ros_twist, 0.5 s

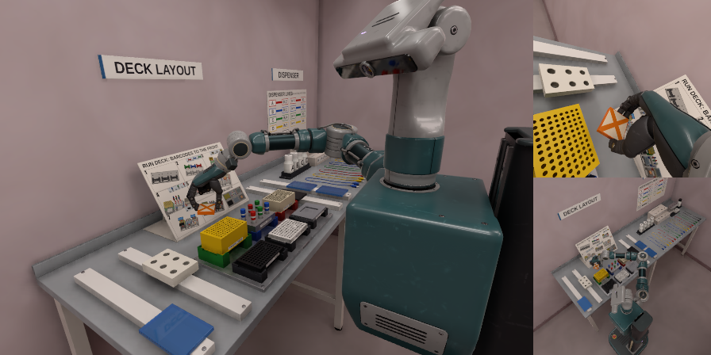R 624 -131 146, 10 -3 -99, 80 60 6, 47, tips 15 13 124, 24 75 126, 7 75 125, -10 42 56, -22 42 51. Base. Camera 18 442 489, 52 -80 -30, -84 -54 -4

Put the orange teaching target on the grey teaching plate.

twist: {linear: {x: -0.154, y: -0.237, z: 0.005}, angular: {x: -0.03, y: -0.12, z: 0.72}}
gripper: {position: 0.032}
thumb: {thumb_x: 0.000, thumb_y: 0.000, thumb_z: 0.000}
index: {index_x: 0.000, index_y: 0.000, index_z: 0.000}
middle: {middle_x: 0.000, middle_y: 0.000, middle_z: 0.000}
ring: {ring_x: 0.000, ring_y: 0.000, ring_z: 0.000}
little: {little_x: 0.000, little_y: 0.000, little_z: 0.000}
cmd_vel: {linear: {x: 0.000, y: 0.000}, angular: {z: 0.000}}
